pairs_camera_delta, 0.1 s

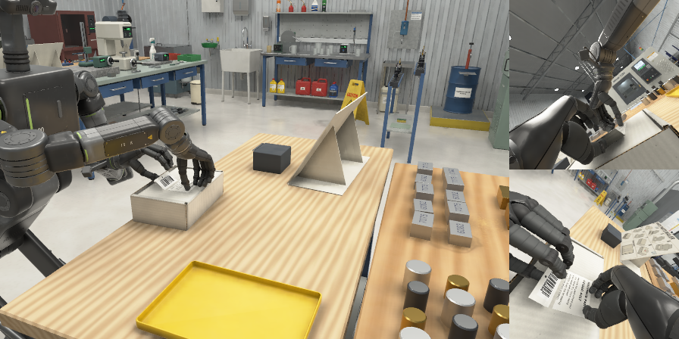R -175 40 1122, -1 93 36, 50 -31 81, 23, tips 17 28 125, 21 67 126, 4 66 125, -13 66 122, -28 68 109. L -263 4 1150, 83 55 0, -50 75 44, 29, tips 19 -22 124, 21 -66 125, 4 -66 125, -13 -65 121, -28 -66 109. Base. Camera 538, 1 -93 -36

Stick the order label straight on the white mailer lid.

R: position x=-14 y=+6 z=+4 rotation rx=-0.3 ry=-0.1 rz=+0.2 grip=+2 thumb thumb_x=-5 thumb_y=-2 thumb_z=+0 index index_x=+0 index_y=-2 index_z=+0 middle middle_x=+0 middle_y=+0 middle_z=+0 little little_x=+0 little_y=+0 little_z=+0 | L: position x=+21 y=-30 z=+43 rotation rx=+0.1 ry=+2.7 rz=+4.0 grip=+2 thumb thumb_x=-5 thumb_y=+3 thumb_z=-1 index index_x=+0 index_y=-4 index_z=+0 middle middle_x=+0 middle_y=-3 middle_z=+0 ring ring_x=+0 ring_y=-5 ring_z=+0 little little_x=+0 little_y=-6 little_z=+0 | base forward=+0 left=+0 turn_left=+0.0
